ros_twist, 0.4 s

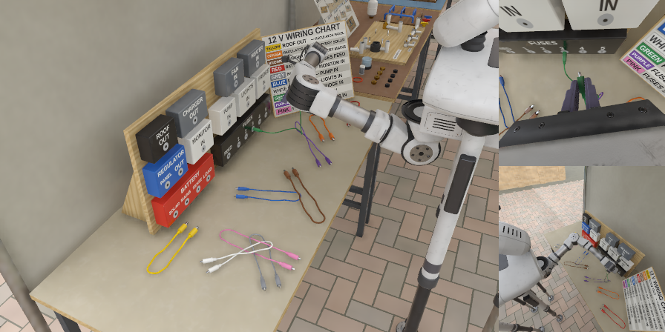R 776 -255 182, 49 13 -86, 25 -97 0, 12. Base. Camera 145 1166 1051, 39 -69 -61, -88 -46 -4

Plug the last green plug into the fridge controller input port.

twist: {linear: {x: 0.068, y: -0.070, z: 0.034}, angular: {x: -0.01, y: 0.01, z: -0.52}}
gripper: {position: 0.000}
cmd_vel: {linear: {x: 0.000, y: 0.000}, angular: {z: 0.000}}
